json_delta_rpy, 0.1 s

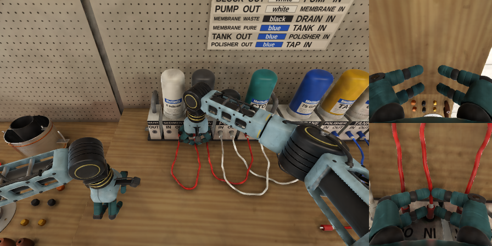R 554 -40 46, 2 0 -100, -3 100 0, 1, tips 19 -8 109, 19 9 109, -19 13 108, -19 -12 108. L 334 204 43, 0 -1 -100, -100 1 0, 22, tips 19 19 109, 19 -19 109, -19 -18 109, -19 19 109. Base. Head 0 45. Camera 131 1 570, 71 0 -71, 0 -100 0

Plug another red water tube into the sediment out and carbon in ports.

{"right": {"grip": 0.00}}
